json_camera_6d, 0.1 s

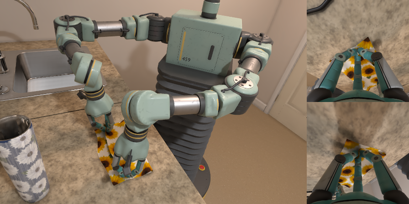R -173 93 749, 7 77 63, 90 -32 29, 0, tips 0 -6 149, 6 6 148, -7 5 149. L -81 207 604, -22 82 52, -88 7 -48, 0, tips 0 8 149, 4 -5 148, -7 -4 149. Camera 547, 10 -81 -58
{"right": {"position": [-0.173, 0.093, 0.749], "rotation": [-0.428, -0.551, 0.717, 0.901, -0.322, 0.290], "gripper": 0.000, "thumb": [0.000, -0.006, 0.149], "index": [0.006, 0.006, 0.148], "middle": [-0.007, 0.005, 0.149]}, "left": {"position": [-0.081, 0.207, 0.604], "rotation": [0.429, 0.564, -0.706, -0.875, 0.066, -0.479], "gripper": 0.000, "thumb": [0.000, 0.008, 0.149], "index": [0.004, -0.005, 0.148], "middle": [-0.007, -0.004, 0.149]}}

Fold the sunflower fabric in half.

{"right": {"position": [-0.174, 0.094, 0.749], "rotation": [-0.427, -0.560, 0.710, 0.903, -0.314, 0.295], "gripper": 0.000, "thumb": [0.000, 0.004, 0.143], "index": [-0.005, -0.003, 0.141], "middle": [0.007, -0.004, 0.141]}, "left": {"position": [-0.081, 0.207, 0.604], "rotation": [0.429, 0.561, -0.708, -0.875, 0.062, -0.481], "gripper": 0.000, "thumb": [0.000, -0.003, 0.143], "index": [-0.006, 0.003, 0.141], "middle": [0.006, 0.004, 0.141]}}
